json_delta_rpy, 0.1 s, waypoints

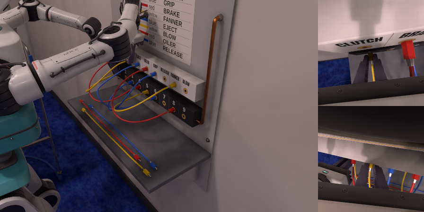R 574 59 242, 10 34 -94, 0 -94 -34, 14. L 570 181 136, 37 1 -93, 0 -100 -1, 14. Camera 7 -901 687, 52 67 -53, 80 -61 1

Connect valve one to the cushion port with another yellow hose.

{"right": {"position": {"x": 4.0, "y": -0.7, "z": -0.1}, "rotation": {"roll": 0.5, "pitch": -1.2, "yaw": -0.6}, "grip": 0.00}, "left": {"position": {"x": 5.4, "y": -0.5, "z": -0.2}, "rotation": {"roll": -0.4, "pitch": -2.0, "yaw": 0.1}, "grip": 0.00}}
